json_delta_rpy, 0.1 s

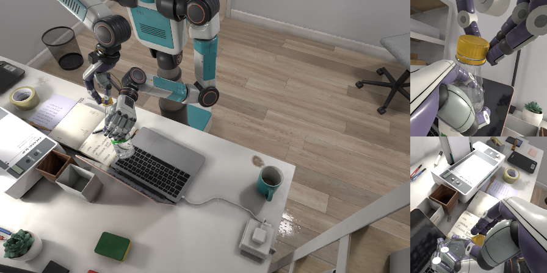R 467 50 284, 32 31 -89, 9 -95 -30, 15, tips 22 34 119, 23 60 121, 6 69 123, -8 28 64, -17 31 56. L 519 68 193, 86 -22 -47, -45 -75 -47, 22, tips 15 -31 119, 21 -68 122, 4 -68 121, -12 -76 120, -27 -80 107. Camera 842 544 898, -52 -21 -83, -40 92 2

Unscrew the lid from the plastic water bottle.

{"right": {"grip": 0.41, "thumb": {"thumb_x": -1.9, "thumb_y": -8.6, "thumb_z": 1.8}, "index": {"index_x": 1.0, "index_y": 7.0, "index_z": 1.0}, "middle": {"middle_x": -0.1, "middle_y": 3.6, "middle_z": 0.0}, "ring": {"ring_x": 0.0, "ring_y": -1.0, "ring_z": 2.0}, "little": {"little_x": -1.0, "little_y": 1.0, "little_z": 1.0}}, "left": {"grip": 0.08, "ring": {"ring_x": 0.2, "ring_y": -3.2, "ring_z": 0.4}, "little": {"little_x": -0.4, "little_y": -2.9, "little_z": -0.2}}}
